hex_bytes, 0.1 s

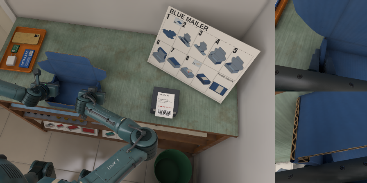R -180 961 421, 11 78 62, -99 1 16, 9. L -387 947 456, 8 75 65, 99 3 -16, 10. Base. Camera 984, 1 92 40, 100 -1 0

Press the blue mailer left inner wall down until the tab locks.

800800800800800800FFF7F780180A800800800ED9800800800
